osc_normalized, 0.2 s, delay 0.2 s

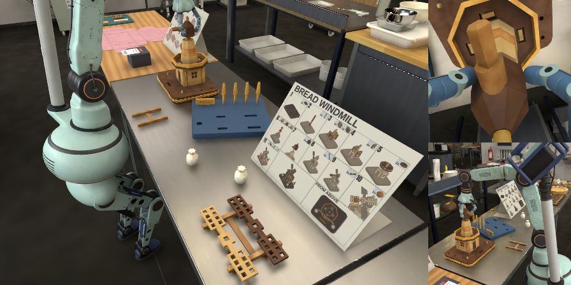R 450 -35 276, 13 -2 -99, 90 41 11, 53, tips 0 -34 146, 31 18 146, -30 18 147. Base. Camera -431 -1072 690, 56 55 -61, 70 -71 0

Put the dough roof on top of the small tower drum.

[0.000, 0.000, -0.016, 0.000, 0.000, 0.000, 0.46, 0.000, 0.000, 0.000, 0.000, 0.000, 0.000, 0.000, 0.000, 0.000, 0.000, 0.000, 0.000]
